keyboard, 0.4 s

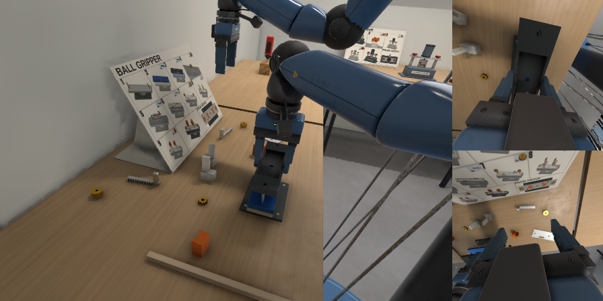R 11 189 813, 0 100 0, 30 0 95, 94. L 125 321 477, 0 100 0, 95 0 -31, 56. Base. Camera 426, 3 52 85, 100 -6 0

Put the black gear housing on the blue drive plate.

L> a1 f5 x10
